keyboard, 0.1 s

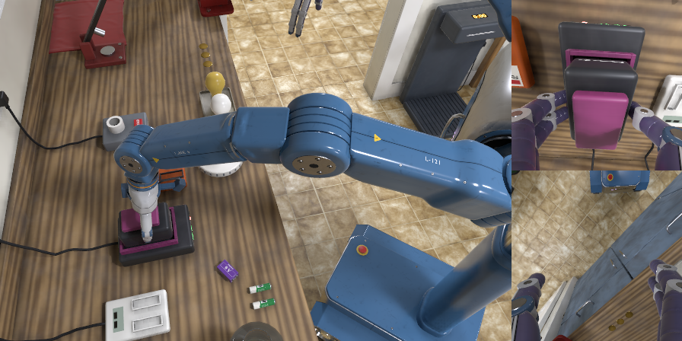R 153 646 1016, 0 100 0, -53 0 -85, 126, tips 0 -75 146, 12 74 147, -12 74 147. L -241 763 417, -18 98 -4, 23 0 -97, 68, tips 0 45 146, 12 -40 147, -12 -40 147. Camera 1760, 0 81 59, 100 -1 0

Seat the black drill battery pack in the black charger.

L> f4 x15
